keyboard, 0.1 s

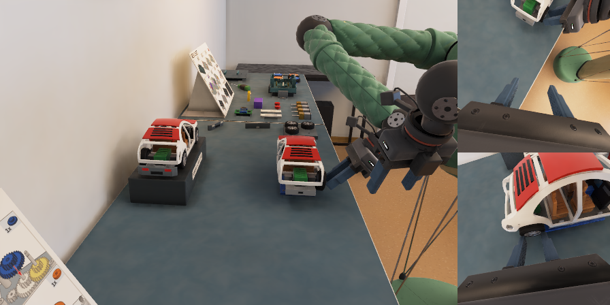R 259 430 873, -71 70 7, 10 0 100, 30. L 292 311 620, -8 90 43, 98 0 20, 60. Camera 1336, 0 38 93, 100 -1 0

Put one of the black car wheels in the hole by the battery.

R> a1
